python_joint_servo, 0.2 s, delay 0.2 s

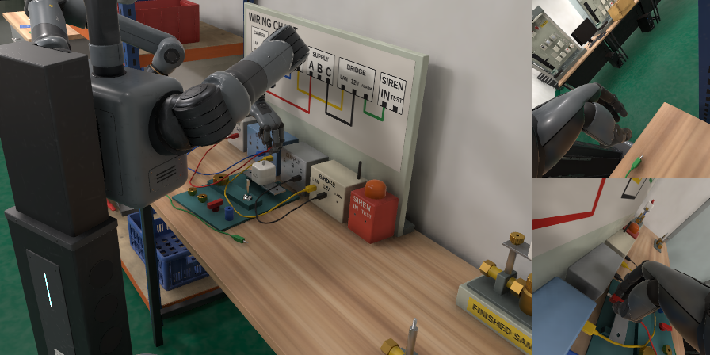R joints 105 27 -114 65 -70 100 -19, 547 -76 116, 4 -2 -100, -38 -92 0, 7, tips 17 35 123, 25 59 124, 6 58 124, -14 43 56. L joints 114 81 -120 115 -71 103 0, 372 276 178, 0 0 -100, 71 -70 0, 22, tips 17 -27 124, 25 -66 125, 6 -66 125, -13 -40 67. Torso joints 594. Base. Camera -674 -862 747, 75 49 -45, 56 -83 2
right.servo_j([1.841, 0.466, -1.988, 1.132, -1.218, 1.738, -0.327])
right.gripper.move(0.007)
right.move_thumb(0.017, 0.035, 0.123)
right.move_index(0.025, 0.059, 0.124)
right.move_middle(0.006, 0.058, 0.124)
right.move_ring(-0.014, 0.043, 0.056)
left.servo_j([1.988, 1.406, -2.088, 2.015, -1.246, 1.794, 0.007])
left.gripper.move(0.022)
left.move_thumb(0.017, -0.027, 0.124)
left.move_index(0.025, -0.066, 0.125)
left.move_middle(0.006, -0.066, 0.125)
left.move_ring(-0.013, -0.040, 0.067)
torso.move(0.594)
base.move(0.000, 0.000, 0.000)

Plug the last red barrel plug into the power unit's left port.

right.servo_j([1.825, 0.456, -1.991, 1.120, -1.222, 1.727, -0.327])
right.gripper.move(0.000)
right.move_thumb(0.020, 0.058, 0.114)
right.move_index(0.024, 0.047, 0.120)
right.move_middle(0.006, 0.048, 0.119)
right.move_ring(-0.013, 0.043, 0.056)
left.servo_j([1.988, 1.405, -2.088, 2.014, -1.246, 1.794, 0.007])
